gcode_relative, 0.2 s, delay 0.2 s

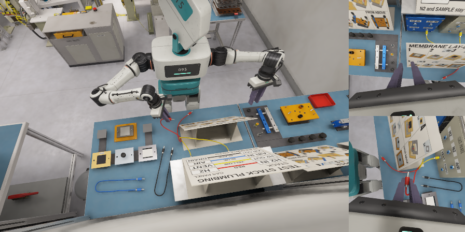R 369 -107 212, 9 32 -94, 97 -25 1, 14. L 355 381 309, 20 5 -98, 24 -97 0, 28. Base. Camera 795 -100 1060, -46 3 -89, 9 100 -1

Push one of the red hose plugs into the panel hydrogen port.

T1 G91 G1 X16.2 Y-4.0 Z9.6 A1.4 B-0.1 C-6.3 S0.5
